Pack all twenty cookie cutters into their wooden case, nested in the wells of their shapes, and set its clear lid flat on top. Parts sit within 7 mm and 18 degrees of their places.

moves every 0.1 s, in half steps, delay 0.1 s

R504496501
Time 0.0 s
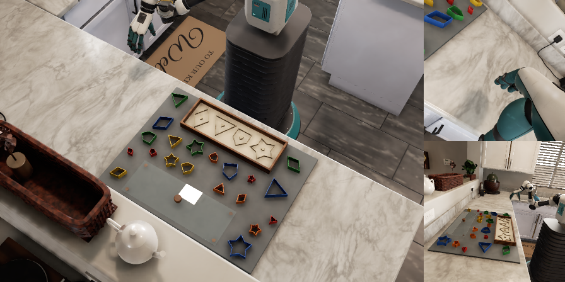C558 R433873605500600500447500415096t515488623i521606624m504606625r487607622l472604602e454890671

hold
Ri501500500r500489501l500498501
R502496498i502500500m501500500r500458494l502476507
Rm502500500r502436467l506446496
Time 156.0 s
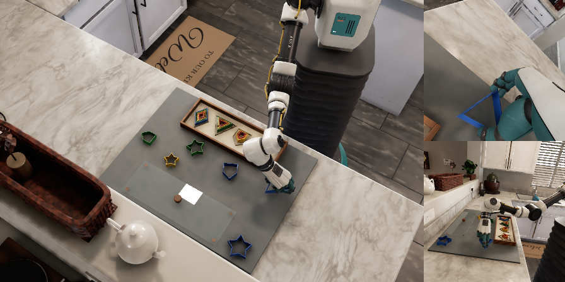C558 R562894448499600499589500454060t515510625i524586626m506584625r490540562l479540555e567853529

R459492569500488498500
R451498584502486500500t500508500i499496500m501496500r500501497l500501498
R446496589502486500500t500507500i499497500l500501498
R446498591500486500500t500506500m501497500
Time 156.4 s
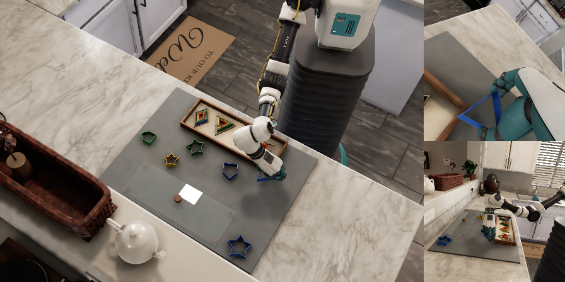C558 R554891460500600500592500461060t515510624i524585626m505583625r490540559l479540553e560860538

R446498591500486500500r500502499
R446498589502484498500t500508500i499496500m501496500
R446496591502484498500t500509499m501496499
R446496589500486500500t501510499i499495499m501495499r499501499l500501499
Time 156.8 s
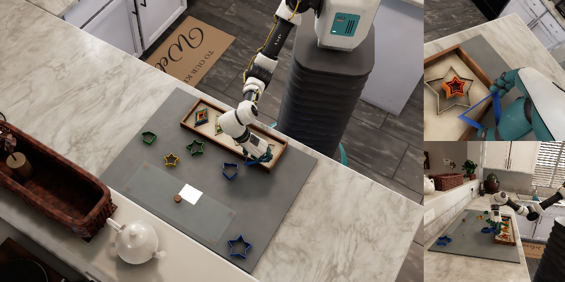C558 R542892479499600500596501471060t515509625i524585626m506583625r490542557l478541552e546865553

R446498591500486500500
R446498591502486498500t500508500
R446496589502486498500t500506500i498497500m501497500
R444496589500484500500t500505500i498498500r500499501l501499501
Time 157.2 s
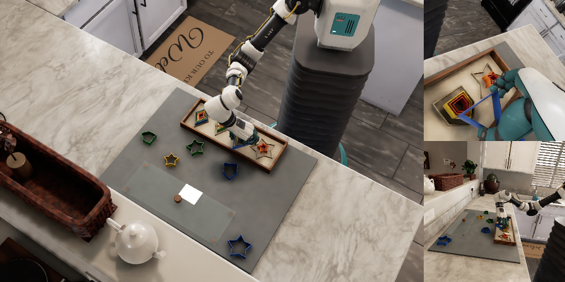C558 R530892497499600500598500481060t515509624i524585625m506583625r490543556l478542551e531863570

R449496585500486500500t500504500m501498500r500499503l501499503
R454498576500488500500t500503500i499498500m501498500r500499504l501498503
R464502561500490500500i499499500r500499504l500499503
R475508543500492500500l500499503
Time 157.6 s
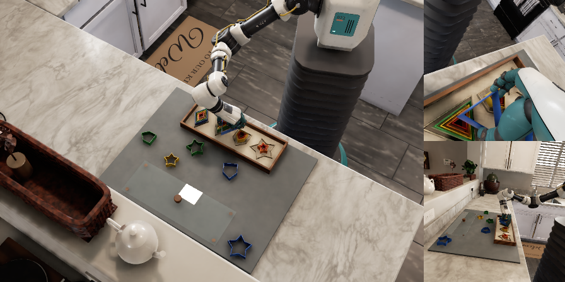C558 R519892515499600500600501491061t515508624i524585625m506583625r490542559l479541553e517853588

R486508524t500504500i499498500
Rt500505500i499497500l501500500
R500498502502500500500
Rr500500499
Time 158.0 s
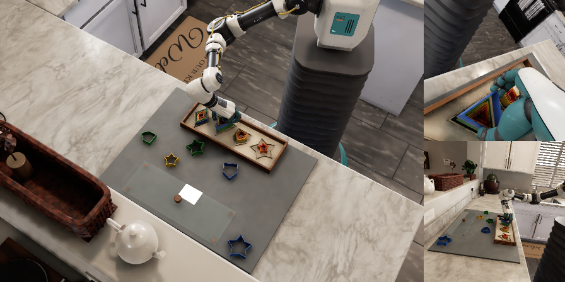C558 R515893521499600499600501494061t515508624i524586625m506583626r490541561l478540556e513848594

hold
hold
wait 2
R502498498
hold
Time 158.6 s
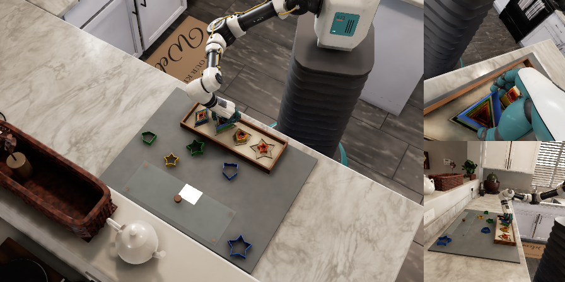C558 R515893521499600500600501494061t515508624i524585625m506583626r490541561l479540555e513848594

hold
Ri499498500
hold
R502498500498500500500
R502504500496500499500
R502512500492500499500
R502518500
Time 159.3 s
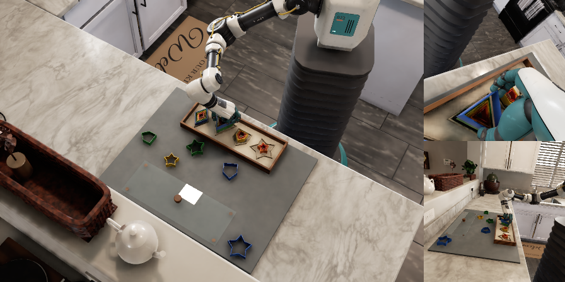C558 R515894520500600499600500495061t515508624i524585625m506583626r490541561l479540555e513848594

R502518500
R504514499
R502510498
R502510500
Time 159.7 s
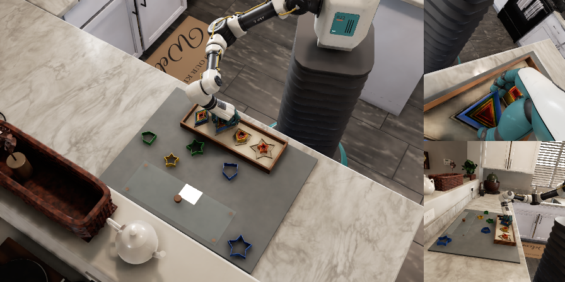C558 R515898520500600496600500494061t515508624i524585625m506583626r490541561l479540555e514849595

R502508500
hold
hold
hold
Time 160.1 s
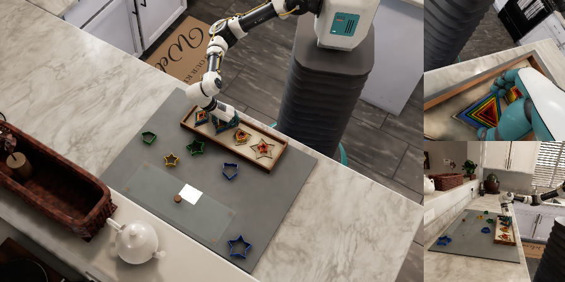C558 R515900520500600496600499494061t515508624i524585625m506583626r490541561l479540555e515851594

Rt500502500i499499500m500499500
Rt499500500i500499500m500499500
R502496500t500498500i500502500m500502500
Rt500496500i500505500m500505500
R502494500t500492500i499509500m500510500r500500501l500500501
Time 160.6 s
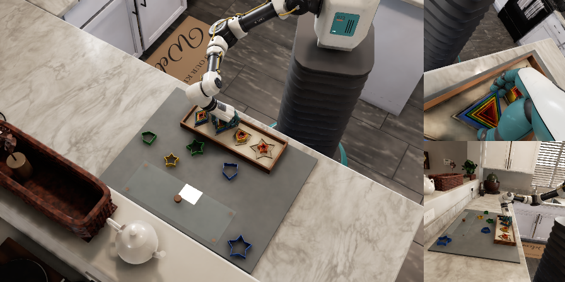C558 R515900520500600496600500494064t515507624i525586625m506584626r490541561l479540555e515851594

R502492500t500494500m501509500r500499503l500500502
R502476500i500503500m501505500l500499503
R502460500500502500500i500499500r500499503
R492460497504510501500r500500502l500500502
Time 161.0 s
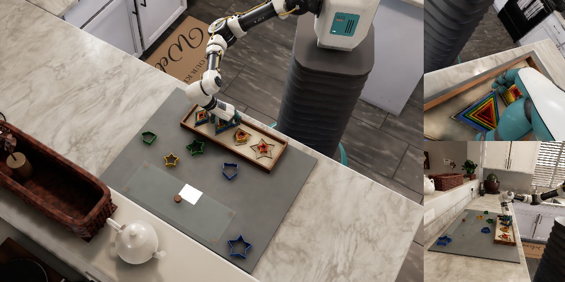C558 R515897520500600496600500494078t515501624i524594625m507593626r490540563l478539557e514850595

R479472495508518499500r500500502l500500502
R459486490506532499500
R441494487502546500500r500500501
R427496487500560500500
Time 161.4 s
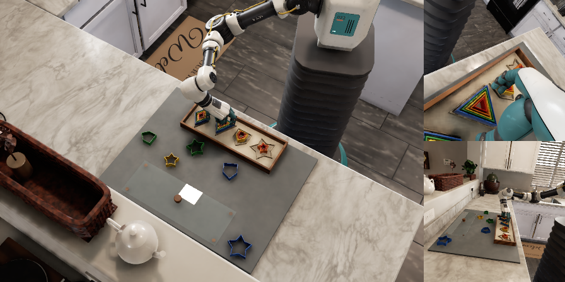C558 R508893519500600500597500477078t515500624i524593625m507593626r490540565l478539559e511845595

R419496486500566500500
R413496485500570502500
R414496483500570502500
R412496483500572502500
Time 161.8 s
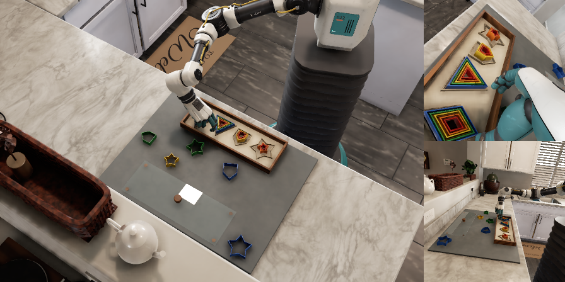C558 R491892515500600500576500435078t515500624i524593625m507593626r490540566l478539560e508837598

R414498483498572502500
R414498483498572502500
R414496483500570502500
R414496483500570502500
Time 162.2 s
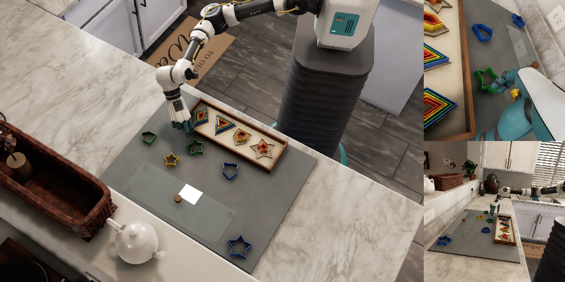C558 R472892512501600500534500406078t515500624i524593625m507593626r490540566l478539560e506834599

R414498481500570502500
R414498481500570502500
R416498481500570502500
R423500484500564502500
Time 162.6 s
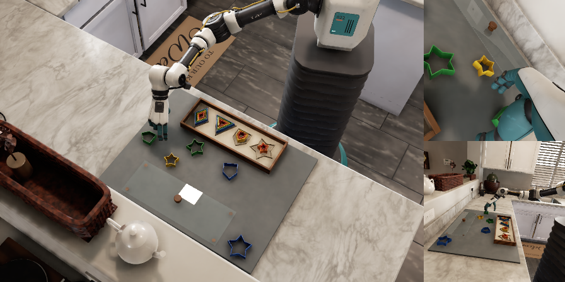C558 R453892508501600500485500401078t515500624i524593625m507593626r490540566l478539560e509840593

R435506486500556502500
R453520489500542502500
R471530492502528502500
R488522496
